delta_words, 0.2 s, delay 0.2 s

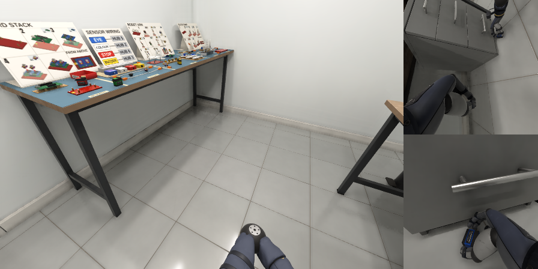R 333 1101 -488, 57 76 30, 47 -1 -88, 48, tips 15 14 124, 23 75 125, 6 80 125, -10 40 66, -21 39 60. L 441 782 -67, 57 82 7, -12 0 99, 0, tips 14 -42 124, 17 -51 125, 7 -45 63, -10 -43 56, -22 -41 51. Base. Camera 1127, 1 55 83, 100 -2 0

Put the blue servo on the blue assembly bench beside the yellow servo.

R right 3 down 9 near 4 tipaway 1 ccw 1 close 9t500505500i500498500m500495500r500500501l500500500 L near 1t503480492i504519491m500501500r500500500l500500500 B500500500
